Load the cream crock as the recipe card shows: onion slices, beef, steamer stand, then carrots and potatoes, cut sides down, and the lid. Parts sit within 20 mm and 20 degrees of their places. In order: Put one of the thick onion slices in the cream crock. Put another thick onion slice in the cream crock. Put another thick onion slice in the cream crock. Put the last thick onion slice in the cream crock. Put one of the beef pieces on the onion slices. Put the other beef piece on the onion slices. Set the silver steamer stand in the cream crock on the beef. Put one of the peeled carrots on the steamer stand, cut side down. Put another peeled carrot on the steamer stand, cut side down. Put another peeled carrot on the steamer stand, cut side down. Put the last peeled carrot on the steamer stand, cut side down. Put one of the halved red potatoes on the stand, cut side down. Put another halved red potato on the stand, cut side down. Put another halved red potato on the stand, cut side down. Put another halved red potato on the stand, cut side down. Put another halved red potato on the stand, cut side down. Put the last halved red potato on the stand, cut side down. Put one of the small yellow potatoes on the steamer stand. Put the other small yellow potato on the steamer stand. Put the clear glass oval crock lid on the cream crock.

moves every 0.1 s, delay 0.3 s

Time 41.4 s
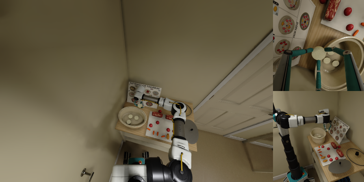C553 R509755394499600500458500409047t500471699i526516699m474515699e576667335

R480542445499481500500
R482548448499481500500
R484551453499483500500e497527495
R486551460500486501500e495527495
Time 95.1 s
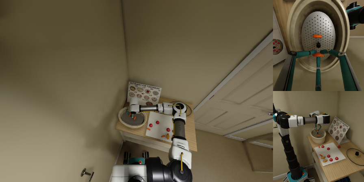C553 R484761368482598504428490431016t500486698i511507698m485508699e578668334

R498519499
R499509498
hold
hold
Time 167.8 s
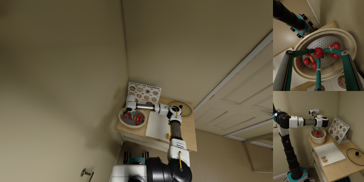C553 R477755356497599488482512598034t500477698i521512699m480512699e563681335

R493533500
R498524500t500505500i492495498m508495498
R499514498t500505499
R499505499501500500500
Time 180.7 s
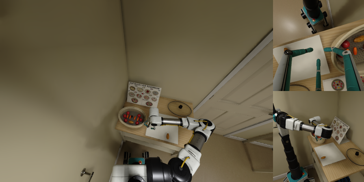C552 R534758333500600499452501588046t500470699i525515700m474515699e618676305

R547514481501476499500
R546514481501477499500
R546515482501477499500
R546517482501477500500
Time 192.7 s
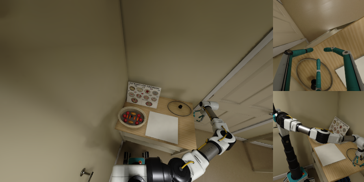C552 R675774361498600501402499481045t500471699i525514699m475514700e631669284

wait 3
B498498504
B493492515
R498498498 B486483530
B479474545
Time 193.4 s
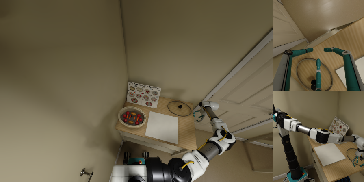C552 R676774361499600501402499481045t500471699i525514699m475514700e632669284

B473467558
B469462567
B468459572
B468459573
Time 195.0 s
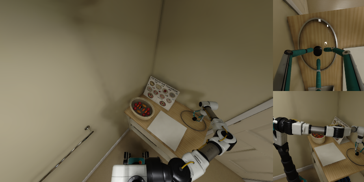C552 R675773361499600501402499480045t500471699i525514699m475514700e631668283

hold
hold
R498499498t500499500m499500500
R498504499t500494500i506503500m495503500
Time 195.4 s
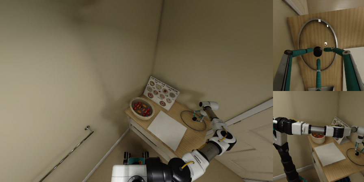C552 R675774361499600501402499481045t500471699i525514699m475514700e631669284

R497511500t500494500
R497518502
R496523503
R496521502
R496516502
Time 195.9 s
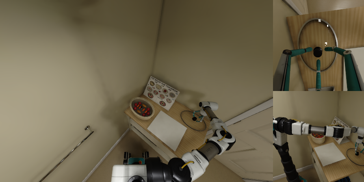C552 R675776362499600501402499480056t500465699i530517699m470517700e630670286

R497509500
R497503499
hold
hold
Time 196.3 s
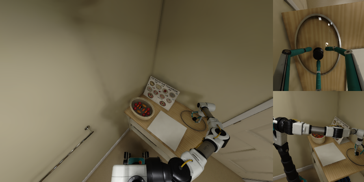C552 R675783363499600501402499481057t500465699i531517699m470517700e628674288

Rt500503500i498499500m503499500
Rt500508500i493496500m508496500
Rt500512500i490495500m511494500
Rt500512500i490495500m511493500
Rt500512500i490495500m510494500
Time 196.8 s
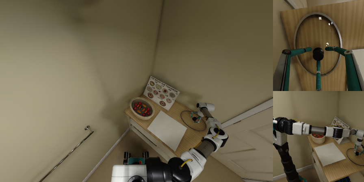C552 R674784363499600501402499480056t500466699i530517699m471517700e628674289

Rt500505500i492495500m505497500
Rt500499499i496498500m501499499
Rt500503499i499499500m504498499
Rt500511497i492495497m512493496
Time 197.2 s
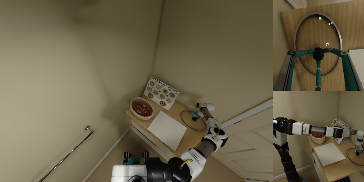C552 R674784363499600501402499480026t500481700i516510699m483510700e628674289

Rt500518495i483490493m521488492
Rt500522493i478487490m526484489
hold
Rm524485490
Rt500520493
hold
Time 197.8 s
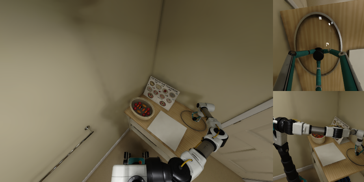C552 R674784363498600502402499481020t500483699i513508698m485509699e628674289

hold
R498491497
R497484498
R494473499
R488462500
R476452503
R465448506
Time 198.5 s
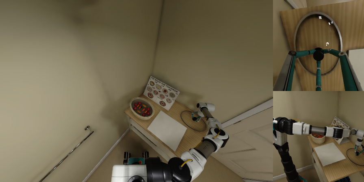C553 R674783362498600501402499481020t500483699i513508698m485509699e628673287

R453449508i478488491m523484491e508482489
R445454509e505483493
R439461510
R435465510
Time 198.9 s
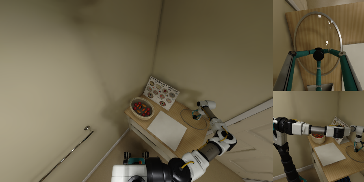C552 R666769364499600501402499481020t500483699i513508698m485509699e632666280

R433469511
R432471511
R431474511
R430476511m522483490e493497518
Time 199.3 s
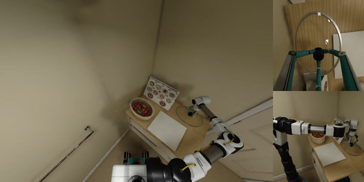C552 R650759368499600501402500481020t500483699i513508698m485509699e633663279

R430479511e491497521
R432480511e490496522
R432481512e487496527
R432481512
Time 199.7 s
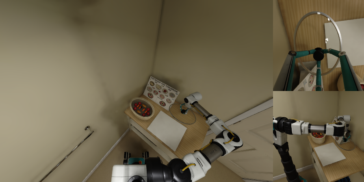C552 R625750373499600501402500481020t500483699i513508698m485509699e632661283

R430483512
R429484512
R428486511
R429487511500499500500e475499535
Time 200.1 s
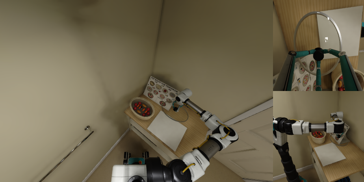C552 R603744377499600501402500481020t500483699i513508698m485509699e628659292

R428488511e472498536
R428490511e469498537
R429492511e467498536
R430494512
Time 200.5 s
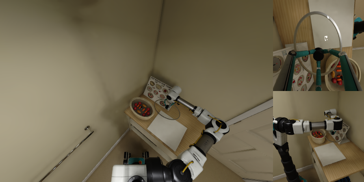C553 R583741381499600501402499480020t500483699i513508698m485509699e622660300

R431494513501500501500
R430497512
R429500511
R429502510e455504530
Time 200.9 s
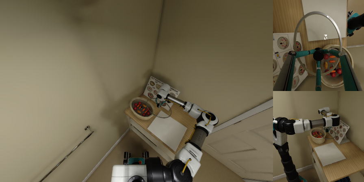C553 R560740385499600501402500480020t500483699i513508698m485509699e612659313

R434505509e454504528
R441508508e455506525
R452512506e462509519
R463516505e469511514
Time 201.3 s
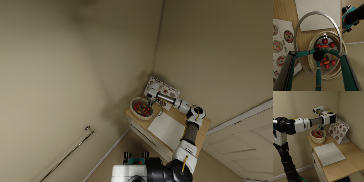C553 R535741390499600501402499480020t500483699i513508698m485509699e594661326

R477516502i478489490m522482490e481509508
R487513501
R495507499
hold
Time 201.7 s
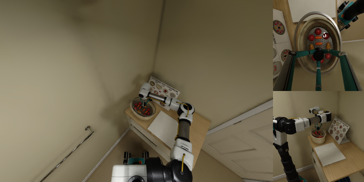C553 R521745393499600501402499480020t500483699i513508698m485509699e585663331

hold
hold
hold
hold
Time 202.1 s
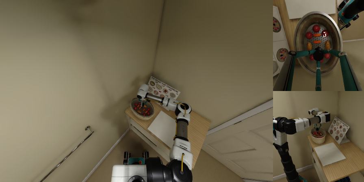C553 R518750394499600501402499480020t500483699i512508698m485509699e583665332

hold
R500497499
hold
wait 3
R499497498
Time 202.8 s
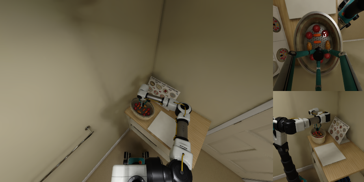C553 R518750394498600502402499480020t500483699i512508698m485509699e583665332

R499500498501499501500
R499502498501499502500
R499504498501499502500t499519493i479488491
R499504499
R498504499
R498504500
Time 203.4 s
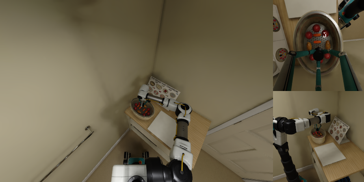C553 R518751394497600502402497479020t500483699i512508698m485509699e584666331

R498504499
R499504499
R499503498
R499496498
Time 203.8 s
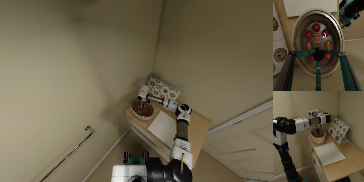C553 R518754394496600502402497479020t500483699i512508698m485509699e583668331

hold
Rt499517494i482490492m521485491
Rt499517494m520487492
Rt499517494
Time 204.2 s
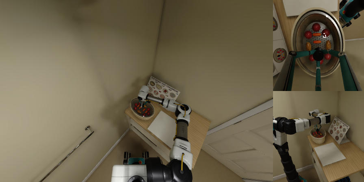C553 R518755394496600502402497479014t500486698i510506697m487506698e584668331

Rt499517494i482489492m521487492
R499499499t499515495i483490493m519488493
Rt500507498i492495497m509494497
R499500498t500501500i499500500m501500500
R499500498t500498500i502502500m498501500
Rt500498500i502502500m498501500
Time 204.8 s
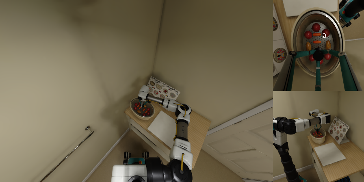C553 R518754394496600503402497479014t500486698i510506697m487506698e584668331

Rt500498500i502501500m498501500
Rt500497500i503502500m497502500
R499499499t500489500i511506501m492506501
Rt500481500i518510501m486510501
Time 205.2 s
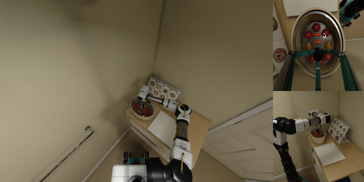C553 R518755394496600503402497479022t500482699i513508698m483508699e583668332

R499492500t500486501i513508501m487509501
R498482499t500495501m494504500
R501469495i501501500m500501500
R504458488t500501500
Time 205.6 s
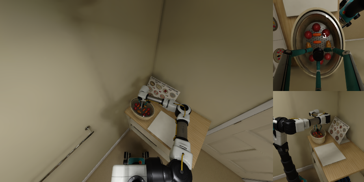C553 R518754394496600502402497479057t500464699i529517699m470517700e583668332

R512454475
R518455460e536477484
R524463449
R527470444
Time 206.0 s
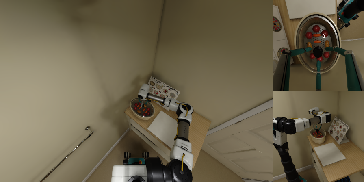C553 R519743391496600503402497479058t500465700i530518699m469518700e588663330

R527479446
R524486452
R519492463
R513495472
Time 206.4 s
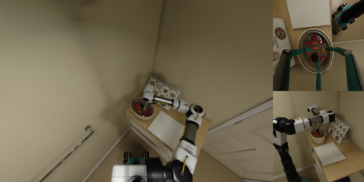C552 R528732375496600504402497479058t500465700i530518699m469518700e602657322

R507498483
hold
hold
hold
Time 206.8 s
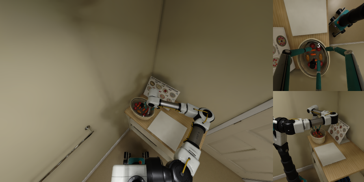C552 R533730365496600503402497479058t500465700i530518699m469518700e610657316

hold
hold
hold
hold
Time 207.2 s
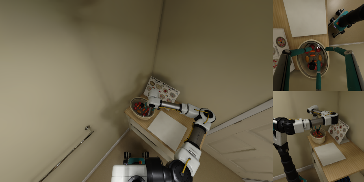C552 R533730364496600503402497479058t500465700i530518699m469518700e610657316

hold
hold
hold
hold
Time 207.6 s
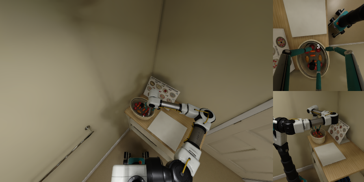C552 R533730364496600502402497479058t500465700i530518699m469518700e610657316

hold
hold
hold
hold
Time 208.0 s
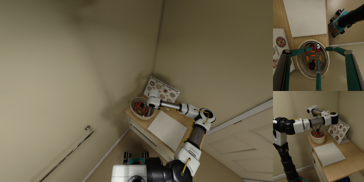C552 R533730364496600502402497479058t500465700i530518699m469518700e610657316

done
